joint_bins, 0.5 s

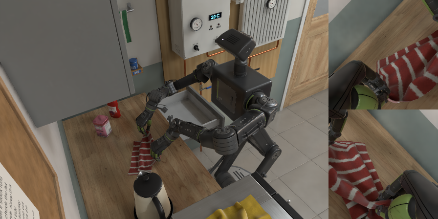R joints 46 38 -40 112 40 -86 34, 519 -168 986, 2 1 -100, 97 23 2, 0, tips 15 40 125, 21 53 126, 3 48 126, -13 47 122, -27 49 109. L joints 99 22 -112 104 50 -61 87, 524 13 975, 7 -1 -100, -98 20 -7, 0, tips 15 -49 120, 20 -55 125, 4 -51 123, -13 -49 122, -28 -51 109. Torso joints 464. Base. Camera 798 879 2002, -28 -73 -62, -90 43 -9

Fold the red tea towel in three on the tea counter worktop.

108 142 129 163 125 124 142 0 128 128 128 128 128 128 128 128 128 128 128 128 128 128 128 129 136 125 158 117 117 145 0 128 128 128 128 128 128 128 128 128 128 128 128 128 128 128 129 128 128 128
